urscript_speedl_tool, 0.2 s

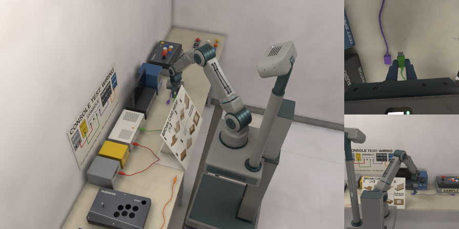R 39 1442 1557, 0 100 0, 98 0 -20, 17. Base. Camera 1505, 1 72 69, 100 -1 0

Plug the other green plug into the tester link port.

speedl(in_tool([-0.074, -0.099, -0.065, -0.01, -0.01, -0.53]), a=5)
rq_move(236)
set_base([0.000, 0.000, 0.00])
